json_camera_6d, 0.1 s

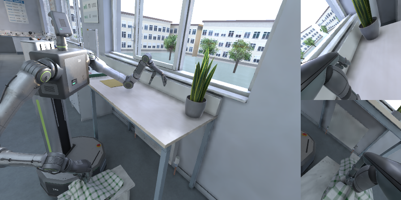R -397 456 850, -7 91 42, 74 -24 63, 0, tips 18 46 147, 26 57 149, 3 56 149, -15 57 145, -33 59 130. L 62 -149 1316, -9 91 41, -99 -11 4, 114, tips 18 13 147, 25 -124 148, 5 -124 149, -15 -125 145, -33 -123 122. Camera 1380, 9 -91 -41
{"right": {"position": [-0.397, 0.456, 0.850], "rotation": [-0.671, -0.354, 0.651, 0.738, -0.235, 0.632], "gripper": 0.000, "thumb": [0.018, 0.046, 0.147], "index": [0.026, 0.057, 0.149], "middle": [0.003, 0.056, 0.149], "ring": [-0.015, 0.057, 0.145], "little": [-0.033, 0.059, 0.130]}, "left": {"position": [0.062, -0.149, 1.316], "rotation": [-0.083, 0.404, -0.911, -0.993, -0.114, 0.040], "gripper": 0.114, "thumb": [0.018, 0.013, 0.147], "index": [0.025, -0.124, 0.148], "middle": [0.005, -0.124, 0.149], "ring": [-0.015, -0.125, 0.145], "little": [-0.033, -0.123, 0.122]}}

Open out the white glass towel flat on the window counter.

{"right": {"position": [-0.396, 0.454, 0.849], "rotation": [-0.671, -0.355, 0.651, 0.738, -0.237, 0.632], "gripper": 0.000, "thumb": [0.023, 0.083, 0.128], "index": [0.022, 0.036, 0.138], "middle": [0.006, 0.046, 0.143], "ring": [-0.015, 0.058, 0.145], "little": [-0.033, 0.060, 0.130]}, "left": {"position": [0.062, -0.148, 1.316], "rotation": [-0.082, 0.403, -0.911, -0.993, -0.113, 0.040], "gripper": 0.114, "thumb": [0.018, 0.013, 0.147], "index": [0.025, -0.124, 0.148], "middle": [0.005, -0.124, 0.149], "ring": [-0.015, -0.125, 0.145], "little": [-0.033, -0.123, 0.122]}}
